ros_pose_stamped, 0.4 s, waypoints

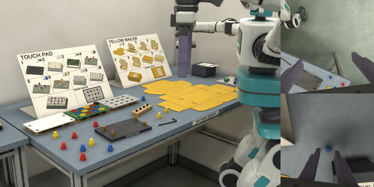R 425 -659 879, 0 -1 -100, -74 -67 0, 36. L 333 499 1133, 0 0 -100, 0 100 0, 128. Base. Camera 254 1450 1354, 21 -93 -30, -98 -22 0
right_pose: {position: {x: 0.4254, y: -0.6592, z: 0.8791}, orientation: {x: 0.915, y: -0.404, z: 0.000, w: 0.003}}
right_gripper: {position: 0.0362}
left_pose: {position: {x: 0.3330, y: 0.4985, z: 1.1331}, orientation: {x: 0.000, y: 1.000, z: 0.000, w: 0.000}}
left_gripper: {position: 0.1280}
base: {forward: 0.0000, left: 0.0000, turn_left: 0.000}

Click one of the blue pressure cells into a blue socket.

right_pose: {position: {x: 0.4220, y: -0.6592, z: 0.8564}, orientation: {x: 0.915, y: -0.403, z: 0.000, w: -0.003}}
right_gripper: {position: 0.0339}
left_pose: {position: {x: 0.3333, y: 0.4986, z: 1.1329}, orientation: {x: 0.000, y: 1.000, z: 0.000, w: 0.000}}
